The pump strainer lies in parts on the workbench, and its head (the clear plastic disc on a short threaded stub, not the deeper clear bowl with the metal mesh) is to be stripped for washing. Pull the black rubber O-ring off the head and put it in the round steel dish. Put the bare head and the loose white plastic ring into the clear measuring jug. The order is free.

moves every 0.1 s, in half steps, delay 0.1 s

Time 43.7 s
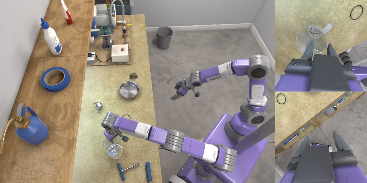C557 R559771420461591516538500593080e642676395 L467768348501600500575500566051e537710321

L515500568500492500500
L515500568500492500506
L516502566500492500500
L515504565501492501504
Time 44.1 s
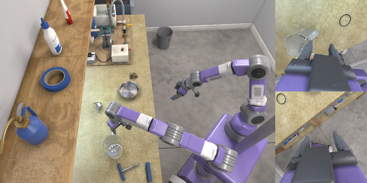C557 R559771420461591516538500593080e642676395 L470768361501600500572500570058e538712329

L516512566500492500500
L516522569500494500505
L516532569500494500500
L516538566500494500504
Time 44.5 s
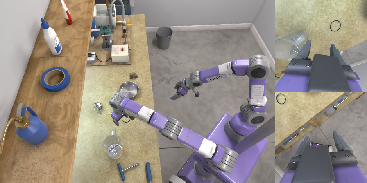C557 R559771420461591516538500593080e642676395 L474772376500600500568500573067e539717338

L515546559500494500500
L512550551501494501504
L509550542501494501500
L506550534500494500500
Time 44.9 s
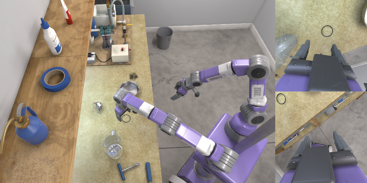C557 R559771420461591516538500593080e642676395 L477784388500600500564500577075e539723345

L503556525500494500500
L500562520
L502568516500496500500
L502568513
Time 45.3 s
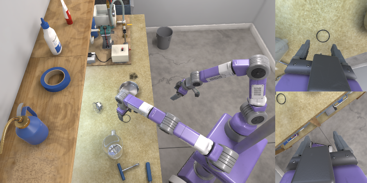C557 R559771420461591516538500593080e642676395 L477797392500600499562500579075e538732349

L502560507
L500546503500498500500
L500524500
hold
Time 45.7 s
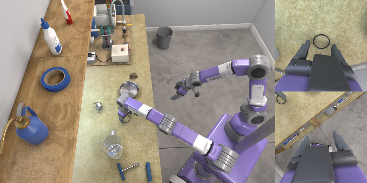C557 R559771420461591516538500593080e642676395 L477805393500600499561500579075e538736350

hold
hold
hold
L499504501
L500508503500500500497
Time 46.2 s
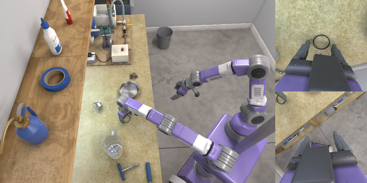C557 R559771420461591516538500593080e642676395 L477805393500600499561500579075e538736350

L500512503
L499514501
L500514500500500500497
L499510501501500501497
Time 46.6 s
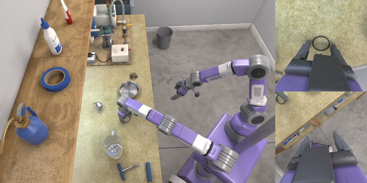C557 R559771420461591516538500593080e642676395 L477808393500600499561500579070e538739350

hold
hold
hold
L500500500500500500497
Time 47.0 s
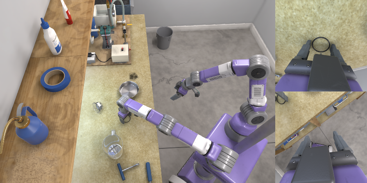C557 R559771420461591516538500593080e642676395 L477809393500600500561500579066e538738350

hold
L500500500500500500497
hold
L500502500500500500497
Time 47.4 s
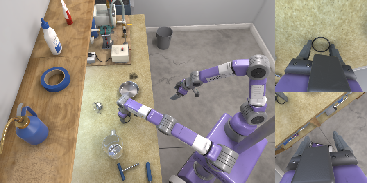C557 R559771420461591516538500593080e642676395 L477809393500600500561500579063e538738350

hold
L500500500499500499497
hold
L500500500500500500497
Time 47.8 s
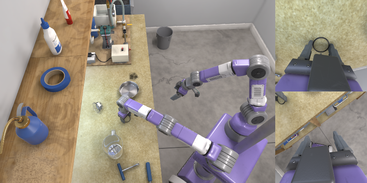C557 R559771420461591516538500593080e642676395 L477809393500600499561500579057e538740350

hold
L500500500500500500497
L500500500
L500500500500500500497
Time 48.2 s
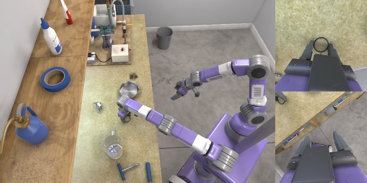C557 R559771420461591516538500593080e642676395 L477809393500600500561500579051e538739350

hold
L500500500500500500497
hold
L500496500
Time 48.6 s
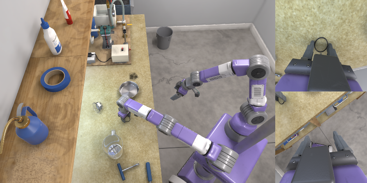C557 R559771420461591516538500593080e642676395 L477809393500600500561500579046e538739350

L500492500
L500488500
hold
L500498500500500500503
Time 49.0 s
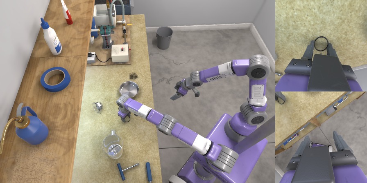C557 R559771420461591516538500593080e642676395 L477807393500600500561500579046e538738350

hold
L500500500500500500525
hold
hold
hold
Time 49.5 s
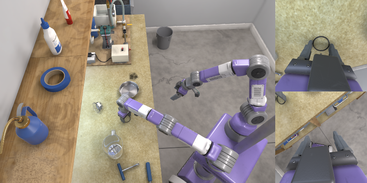C557 R559771420461591516538500593080e642676395 L477807393500600500561500579071e538738350

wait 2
L500502500
L500508500
L500512500
L499512499
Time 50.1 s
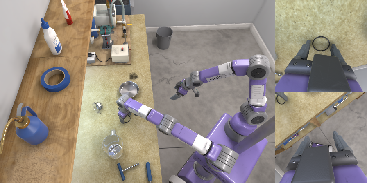C557 R559771420461591516538500593080e642676395 L477809393500600500561500579071e538739350

hold
L500504500
hold
hold
L500504500500500500497
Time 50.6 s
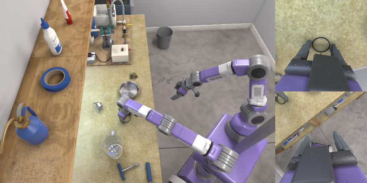C557 R559771420461591516538500593080e642676395 L477809393500600500561500579070e538739350

hold
hold
L499504499499500501497
hold
L499504499500500500497
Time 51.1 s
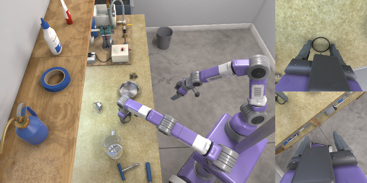C557 R559771420461591516538500593080e642676395 L477809393500600500561500579066e538738350

hold
L499504499499500501497
hold
L500504500500500500497
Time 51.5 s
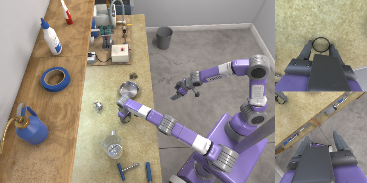C557 R559771420461591516538500593080e642676395 L477809393500600500561500579060e538738350

hold
L499504499
L499504499500500500497
hold
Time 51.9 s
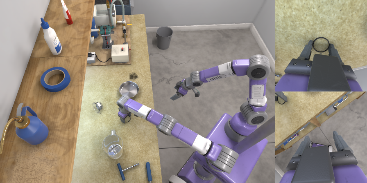C557 R559771420461591516538500593080e642676395 L477809393500600500561500579055e538738350

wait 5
L500502500
hold
hold
hold
